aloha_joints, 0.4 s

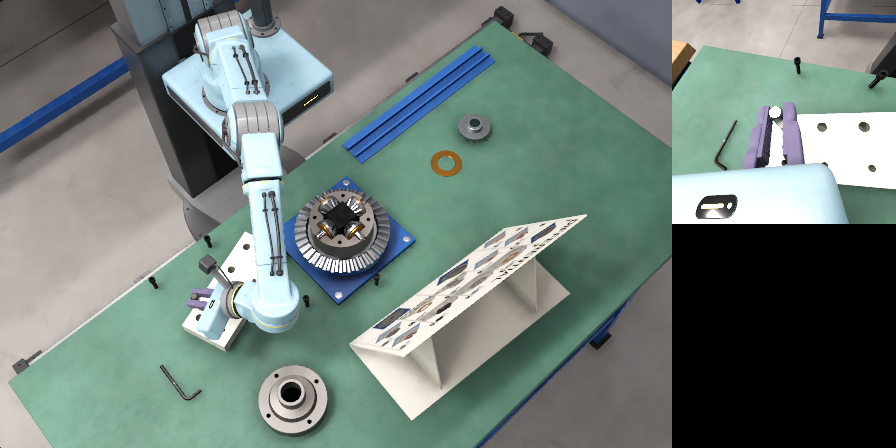R joints 24 63 -14 53 -84 124 -98, 510 -414 111, -78 -42 -46, -47 88 -1, 13. Torso joints 487. Base. Camera 1176 -578 1453, -39 30 -87, 66 75 -4
[0.411, 1.101, -0.240, 0.922, -1.462, 2.158, -1.713, 0.18, 0.487, 0.000, 0.000, 0.000]

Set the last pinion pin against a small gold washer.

[0.420, 1.044, -0.192, 0.905, -1.416, 2.289, -1.687, 0.12, 0.486, 0.000, 0.000, 0.000]
